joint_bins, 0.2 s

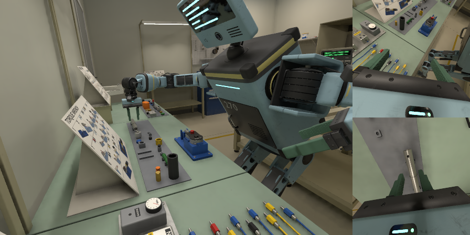R joints 113 63 -77 92 -95 94 -62, 539 -415 71, 1 0 -100, 100 0 1, 38. L joints 135 127 -89 128 140 -78 -64, 274 405 195, 34 -75 -58, -91 -41 0, 110. Torso joints 332. Base. Camera 631 651 368, -31 -91 -28, -94 34 -6

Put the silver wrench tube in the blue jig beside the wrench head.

127 129 128 126 127 126 125 88 128 128 128 128 128 128 128 255 128 128 128 128
